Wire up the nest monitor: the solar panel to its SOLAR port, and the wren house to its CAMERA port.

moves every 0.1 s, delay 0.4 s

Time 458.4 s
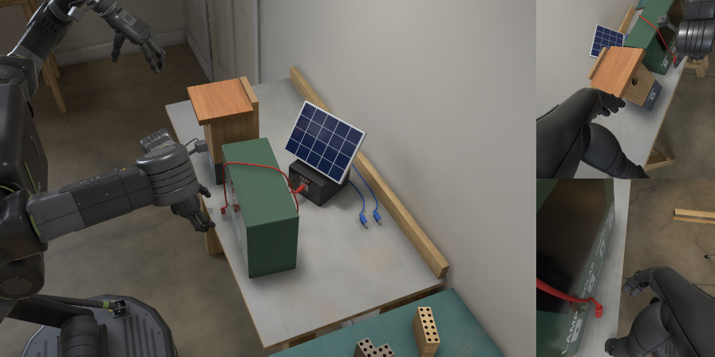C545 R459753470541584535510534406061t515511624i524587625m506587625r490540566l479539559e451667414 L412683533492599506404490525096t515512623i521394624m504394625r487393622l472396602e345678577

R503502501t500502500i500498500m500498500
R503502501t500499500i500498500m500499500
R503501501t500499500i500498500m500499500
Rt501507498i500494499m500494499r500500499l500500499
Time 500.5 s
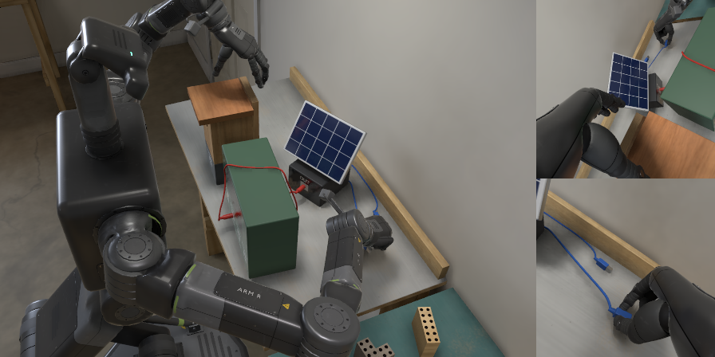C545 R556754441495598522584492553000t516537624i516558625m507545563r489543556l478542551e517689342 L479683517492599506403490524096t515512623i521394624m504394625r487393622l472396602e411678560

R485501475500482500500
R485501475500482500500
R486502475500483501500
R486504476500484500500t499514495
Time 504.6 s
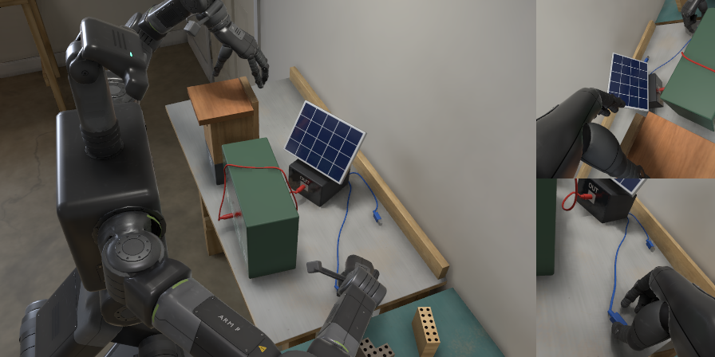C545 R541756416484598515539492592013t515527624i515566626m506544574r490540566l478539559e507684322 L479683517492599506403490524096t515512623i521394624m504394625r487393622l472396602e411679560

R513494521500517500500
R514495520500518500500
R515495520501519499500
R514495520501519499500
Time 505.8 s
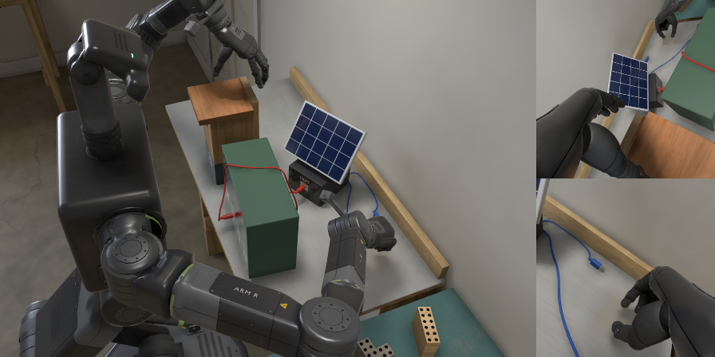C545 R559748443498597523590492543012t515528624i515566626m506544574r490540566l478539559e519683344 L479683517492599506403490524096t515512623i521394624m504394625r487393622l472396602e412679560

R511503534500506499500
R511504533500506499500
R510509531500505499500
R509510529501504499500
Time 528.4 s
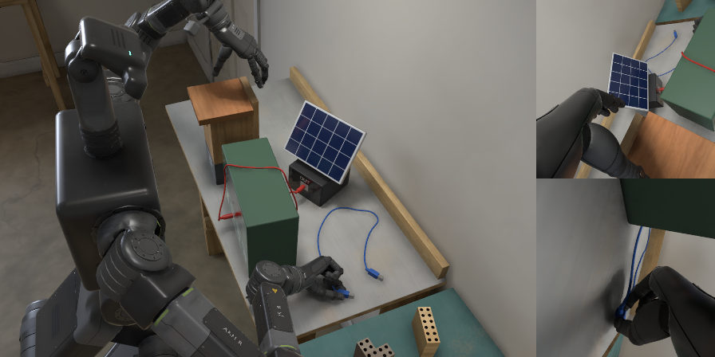C545 R539762414580556477527501596000t515535624i516556626m506544568r490541560l479540554e502710326 L479683517492599506403491524096t515512623i521394624m504394625r487393622l472396602e411678560

Rm500501498r499501499l500501499
hold
hold
R500496499t503520493m500501499r500501499l500501499
R500491499
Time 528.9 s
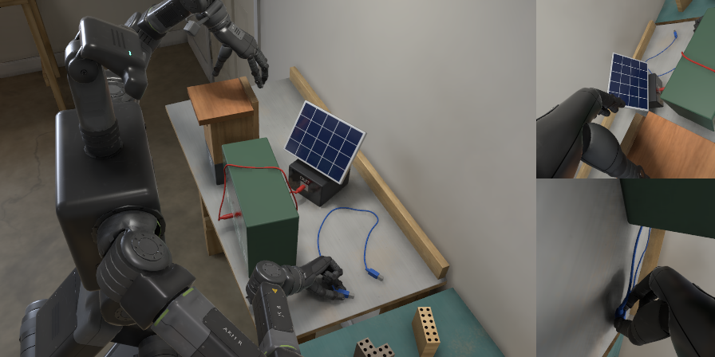C545 R539762414580556477527501596000t514535624i516556626m507544565r491541557l479540552e502710326 L479683517492599506403491524096t515512623i521394624m504394625r487393622l472396602e411678560

R500487498500497500500
R499486496500494500500
R499486494500492500500i504481492
R499488495500492500500
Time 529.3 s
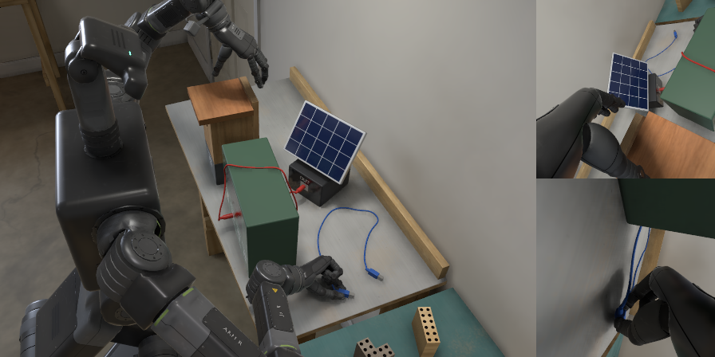C545 R539761414580556477527501596001t514535624i516556626m507545563r490542556l478542551e502709326 L479683517492599506403491524096t515512623i521394624m504394625r487393622l472396602e411678560

R499491496500494500500
R499494498500496500500t505518494i495481491
R500497499t509516495i493481491
R500499499500499500500t508514495i494484493
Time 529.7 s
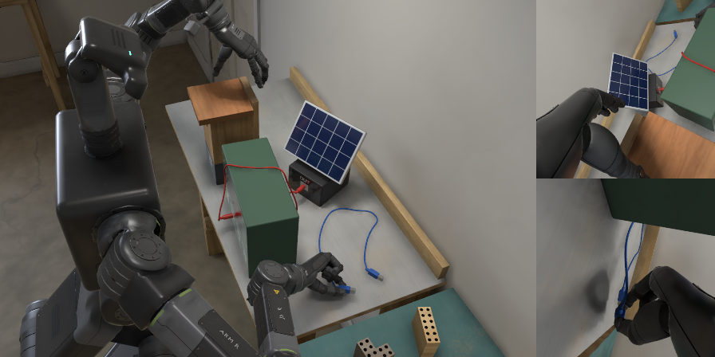C545 R539756412581556485517502599000t513537624i525555626m507546563r490543556l478542551e500704320 L479683517492599506403491524096t515512623i521394624m504394625r487393622l472396602e411678560

Ri502481492
hold
Rt506519493
Ri492489495
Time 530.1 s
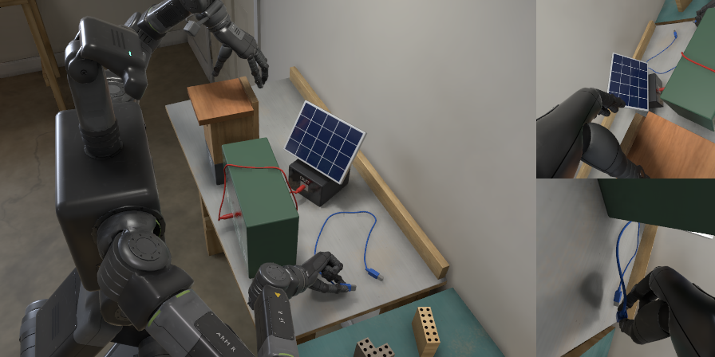C545 R539754412582556488513502599000t509536624i516555626m507546563r490543556l478542551e499702318 L479683517492599506403491524096t515512623i521394624m504394625r487393622l472396602e411678560

Rt509513495i492488494
hold
Rt512511497i498484493
B497500500
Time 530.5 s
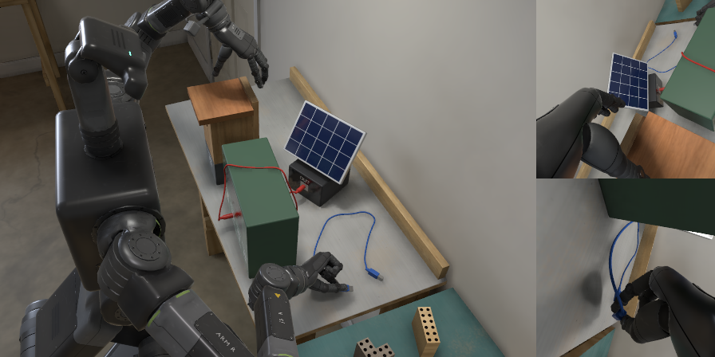C545 R539754412582556488513502599000t505544620i523551625m507546563r490543556l478542551e499702318 L479683517492599506403491524096t515512623i521394624m504394625r487393622l472396602e411678560

B487500500
B474500500
B462500500
B451500499
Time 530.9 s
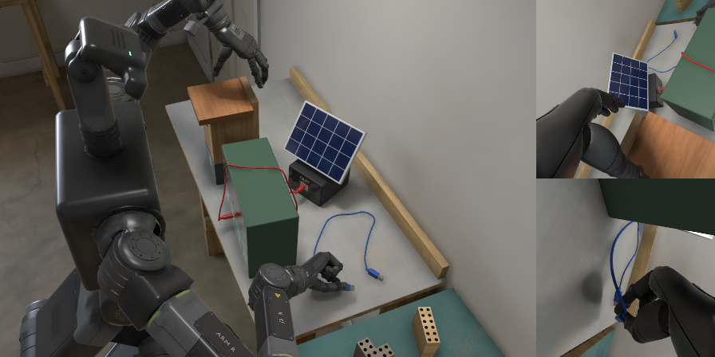C545 R539754412582556488513502599000t505545621i523549624m507546563r490543556l478542551e499702318 L479683517492599506404490524096t515512623i521394624m504394625r487393622l472396602e411678560

B445500499
B443500500
B445500500
B449500500
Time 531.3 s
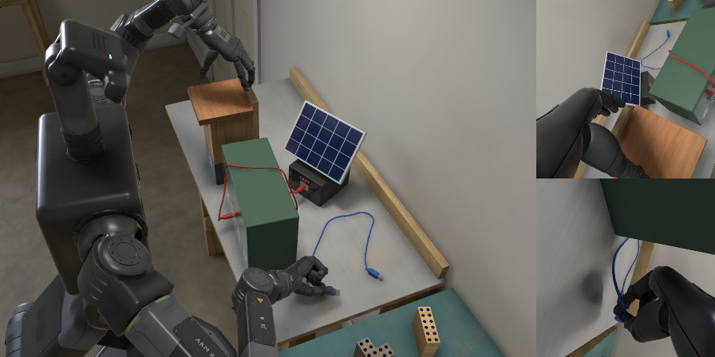C545 R524754407582556488513502599000t505545621i523549624m507546563r490543556l478542551e484702314 L464683512492599506404490524096t515512623i521394624m504394625r487393622l472396602e396678556

B458500499
B469500500
B483500500
B493503500
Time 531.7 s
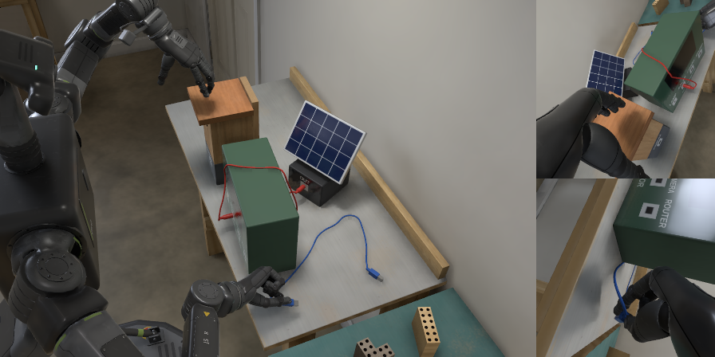C545 R501754400582556488513502599000t505545621i523549624m507546563r490543556l478542551e462702307 L441682505492599506404491525096t515512623i521394624m504394625r487393622l472396602e374678549

B495514500
B491527500
B487534500
B487530500
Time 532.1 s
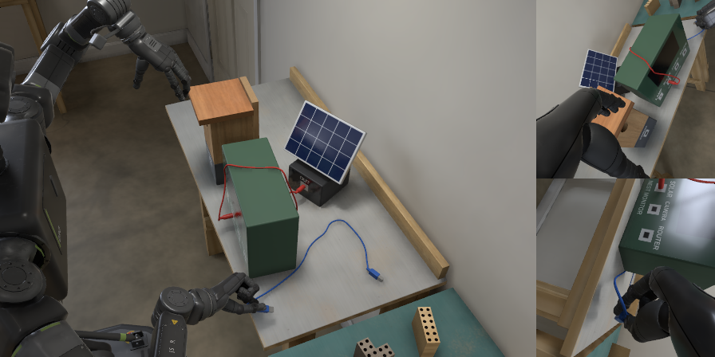C545 R492754398582556488513502599000t505545621i523549624m507546563r490543556l478542551e453702305 L432682503492599506404491525096t515512623i521394624m504394625r487393622l472396602e366678547

B492518500
hold
hold
hold
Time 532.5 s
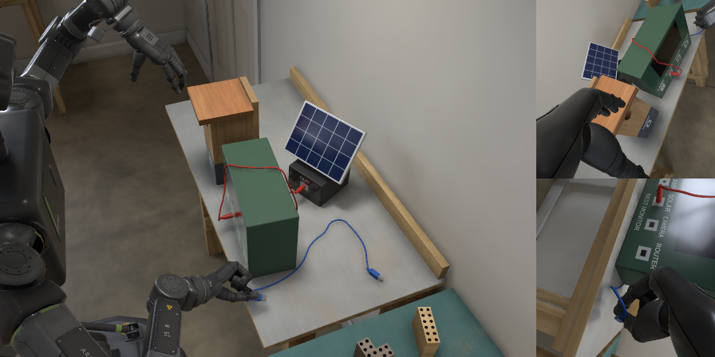C545 R484754410582556488513502599000t505545621i523549624m507546563r490543556l478542551e445702316 L424683515492600506403491524096t515512623i521394624m504394625r487393622l472396602e357678557

hold
hold
hold
hold
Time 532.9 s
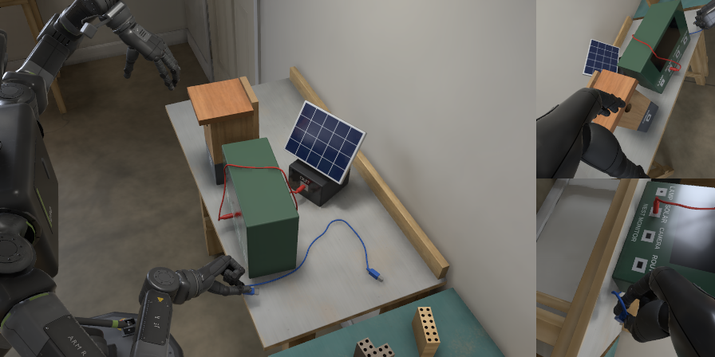C545 R485755408582556488514501599000t505545621i523549624m507546563r490543556l478542551e444702316 L425682513491599507404490525096t515512623i521394624m504394625r487393622l472396602e358678558

hold
hold
hold
hold
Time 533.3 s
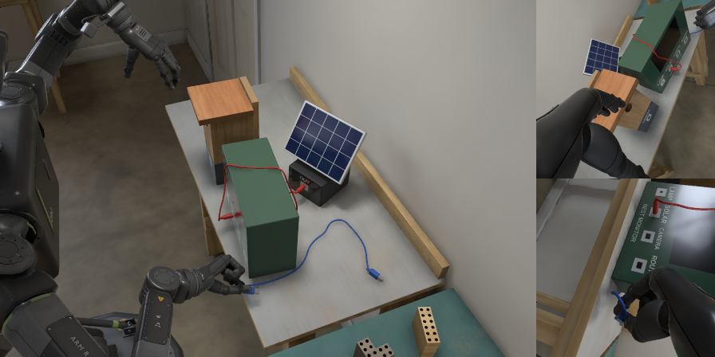C545 R483754410582556488513502599000t505545621i523549624m507546563r490543556l478542551e444702316 L424683515492599506404491525096t515512623i521394624m504394625r487393622l472396602e356678558

R496499501499499497500
R491499503497497494500
R484500506495495490500
R481500508494494487500
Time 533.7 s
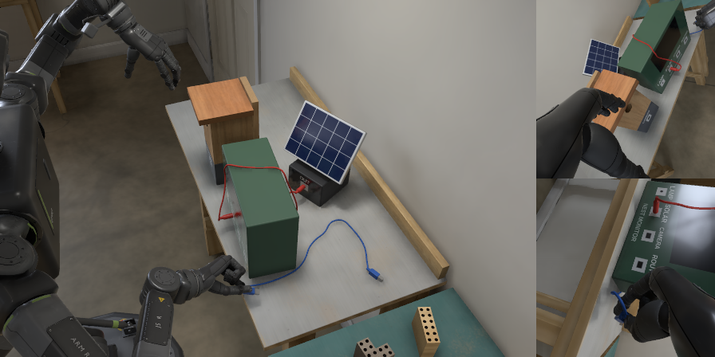C545 R484754410582556488513502599000t505545621i523549624m507546563r490543556l478542551e444702316 L424683515492599506404490525096t515512623i521394624m504394625r487393622l472396602e356678558

R480499510494494486500
R482498511494495487500
R483499514495495488500
R484500518495495489500
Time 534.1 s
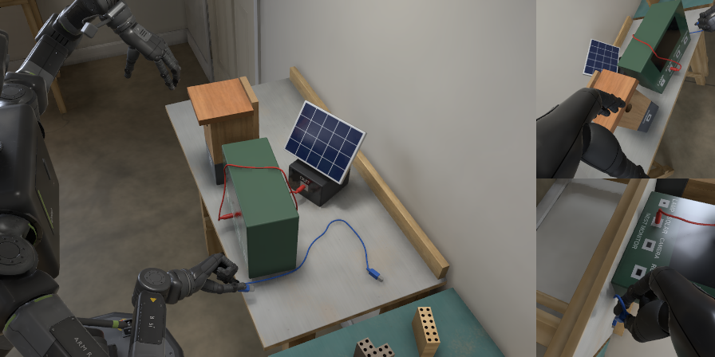C545 R478754412589544490508507599000t505545621i523549624m507546563r490543556l478542551e444706318 L424683515492599506404491525096t515512623i521394624m504394625r487393622l472396602e356678558

R487500521496496491500e508516524
R489500523496496493500
R490500525497497493500
R490501525497497494500
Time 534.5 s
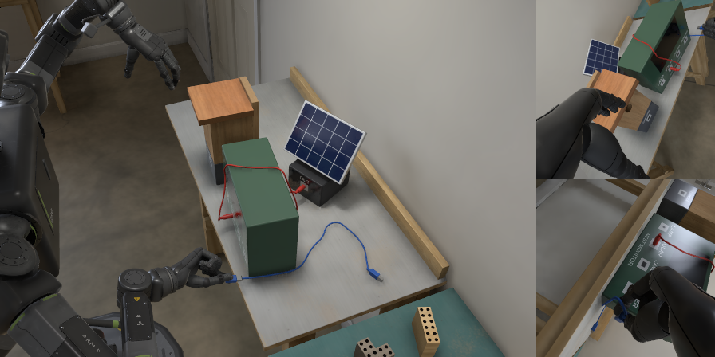C545 R472753418596527494502514599000t505545621i523549624m507546563r490543556l478542551e445714325 L424683515492599506404491525096t515512623i521394624m504394625r487393622l472396602e356678558

R491501525497497494500
R492502525498498495500e505512529
R494503525499499497500
R496503524
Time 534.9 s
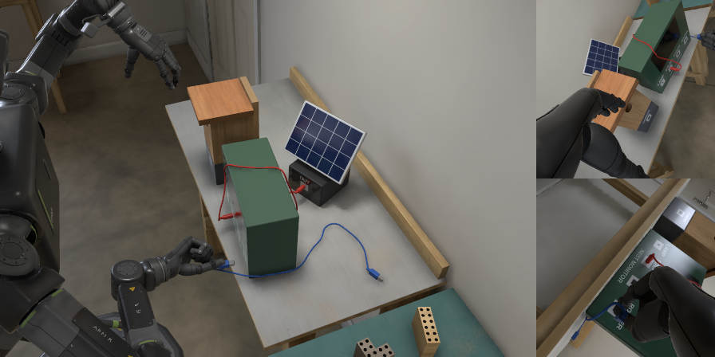C545 R467753429599517498499519598000t505545621i523548624m507546563r490543556l478542551e448720336 L424683515492599506404491525096t515512623i521394624m504394625r487393622l472396602e357678558

R499503523500499500500
R503502520
R506500513
R507499506
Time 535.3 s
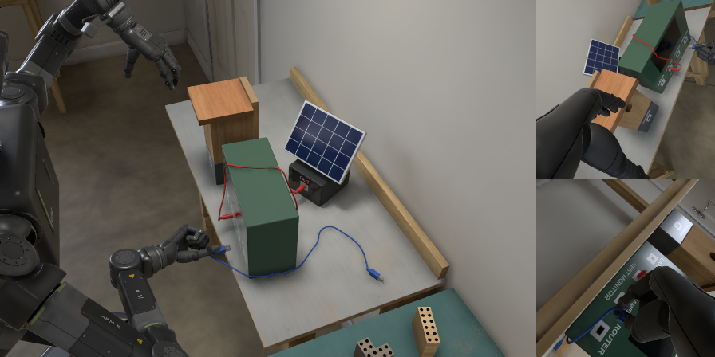C545 R465754439599512499498521598000t505545621i523548624m507546563r490543556l478542551e450725347 L424683515492599506404491525096t515512623i521394624m504394625r487393622l472396602e356678558

R505499501
hold
hold
hold
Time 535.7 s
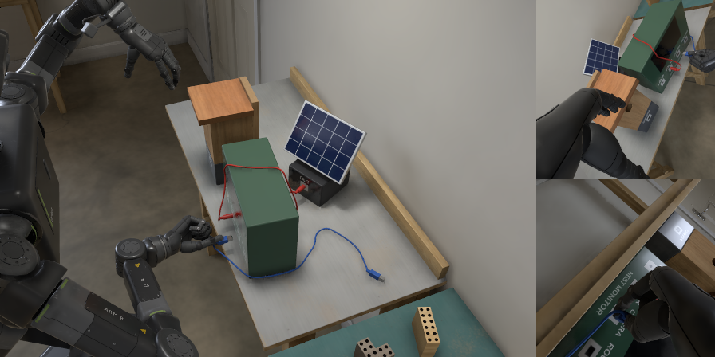C545 R467755446599511500498521598000t505545621i523548624m507546563r490543556l478542551e450726352 L424683515492599506404491525096t515512623i521394624m504394625r487393622l472396602e357678558

R501499501502502501500
R501499503504503501500
R502499504504503501500
R502498503503503501500
R503498502
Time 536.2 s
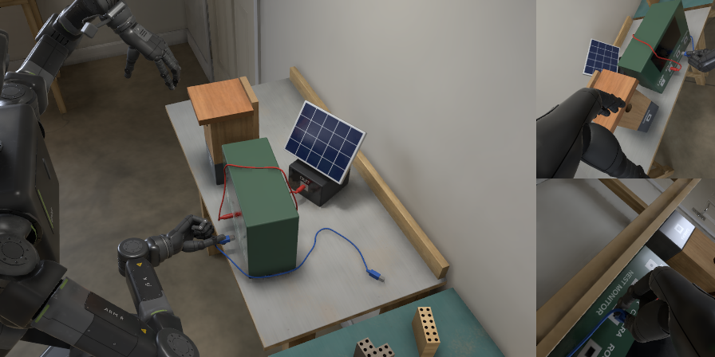C545 R468755446599512499498520598000t505545621i523548624m507546563r490543556l478542551e450726353 L424683515492599506404491525096t515512623i521394624m504394625r487393622l472396602e356678558

R503499502e503498503
R503499501501500500500
R502499501
R503499500
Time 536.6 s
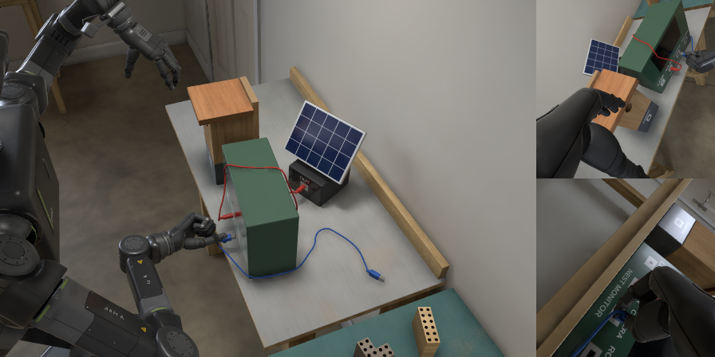C545 R469754447599513496502516599000t505545621i523548624m507546563r490543556l478542551e450728355 L424683515492599506404491525096t515512623i521394624m504394625r487393622l472396602e357678558

R503500500
hold
hold
hold
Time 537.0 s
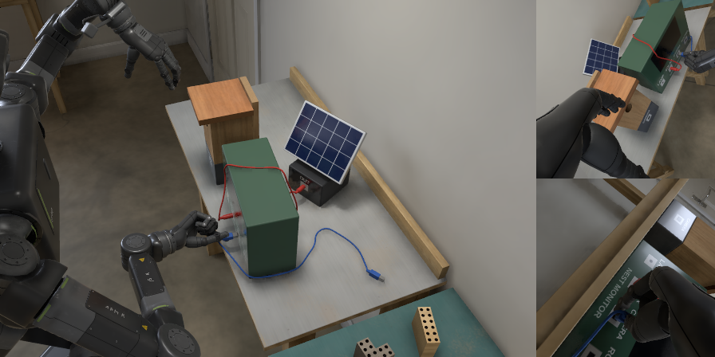C545 R470754448599514496502515599000t505545621i523548624m507546563r490543556l478542551e450727355 L424683515492599506404491525096t515512623i521394624m504394625r487393622l472396602e357678558

hold
hold
R500498499
hold
hold
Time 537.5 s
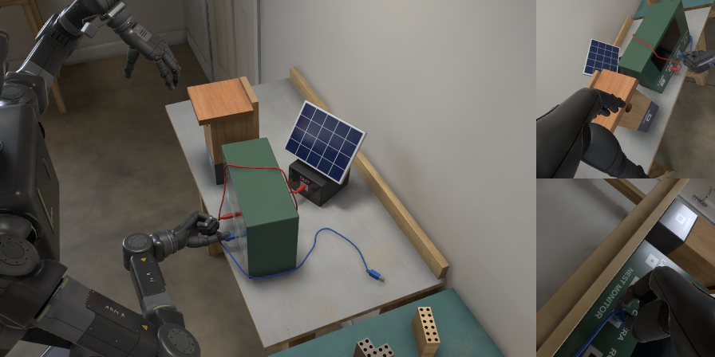C545 R470755448599514496502515599000t505545620i523548624m507546563r490543556l478542551e450727355 L424683515492599506404491525096t515512623i521394624m504394625r487393622l472396602e357678558

hold
R500499500501500498500
R501500500502500497500
hold
R502499500501500499500
R503499500
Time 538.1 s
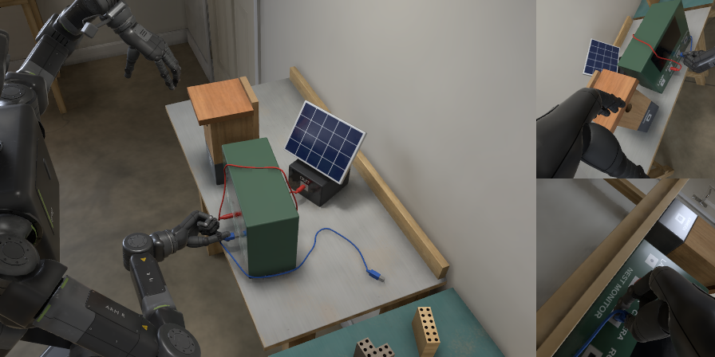C545 R470754448599513496502515599000t505545620i523548624m507546563r490543556l478542551e450727355 L424683515492599506404491525096t515512623i521394624m504394625r487393622l472396602e357678558

R504499500
R504498500
hold
hold
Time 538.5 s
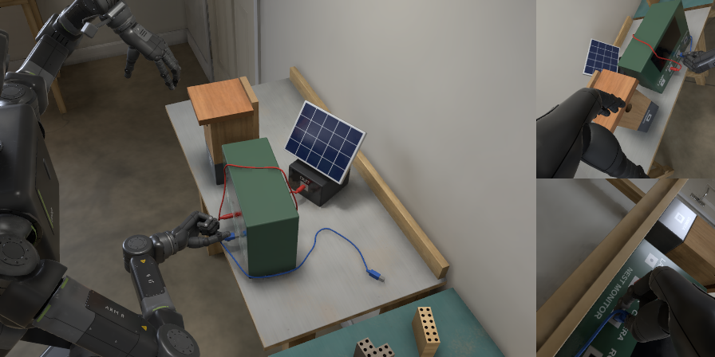C545 R471755448599511496502513599000t505545620i523548624m507546563r490543556l478542551e450728355 L424683515492599506404491525096t515512623i521394624m504394625r487393622l472396602e357678558

hold
R502499499
hold
hold
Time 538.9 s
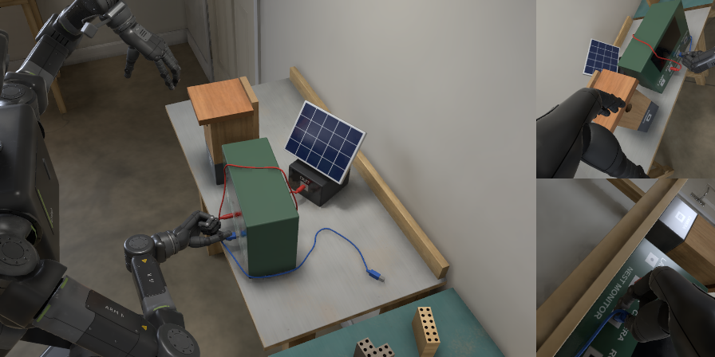C545 R472754449599511496502513599000t505545620i523548624m507546563r490543556l478542551e450728355 L424683515492599506404491525096t515512623i521394624m504394625r487393622l472396602e357678558

hold
R503499499
hold
R504499499
hold
R504499499
R505499499
hold
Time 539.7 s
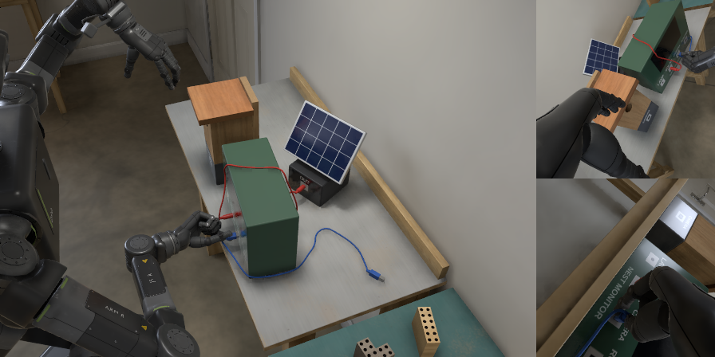C545 R472755449599511496502513599000t505545620i523548624m507546563r490543556l478542551e450727355 L424683515492599506404491525096t515512623i521394624m504394625r487393622l472396602e357678558

R505499499
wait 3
R505500498
hold
R505501498
hold
R506500499
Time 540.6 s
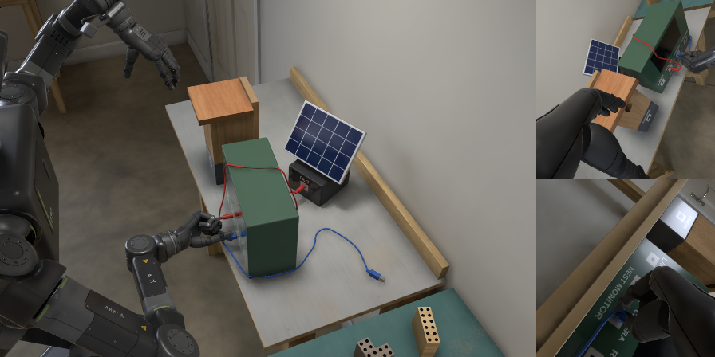C545 R472755449599511496502513599000t505545620i523548624m507546563r490543556l478542551e450727355 L424683515492599506404491525096t515512623i521394624m504394625r487393622l472396602e357678558

hold
R506500499
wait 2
R506499499
hold
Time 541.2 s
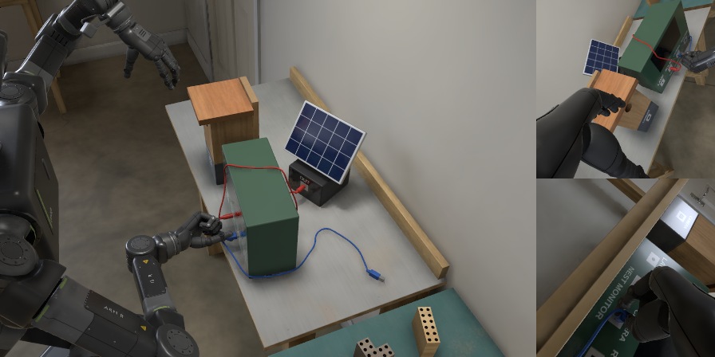C545 R472755449599511497502513599000t504546620i523547624m507546563r490543556l478542551e450727355 L424683515492599506404491525096t515512623i521394624m504394625r487393622l472396602e357678558

R506498500
hold
R506499500
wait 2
R506499499
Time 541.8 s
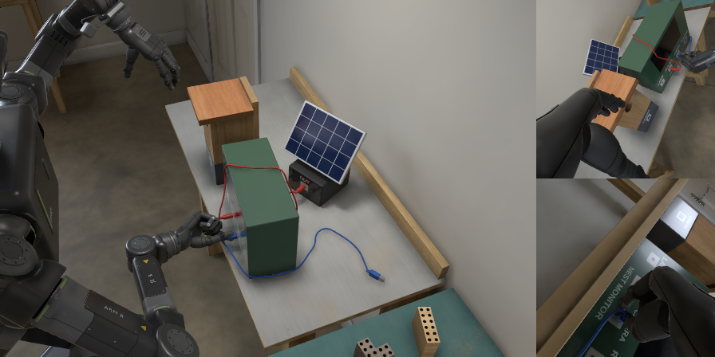C545 R472755449599511497502513599000t504546620i523547624m507546563r490543556l478542551e450727355 L424683515492599506404491525096t515512623i521394624m504394625r487393622l472396602e357678558

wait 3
R507499499
R507499498
R507500498
R507500497
hold
R507500497
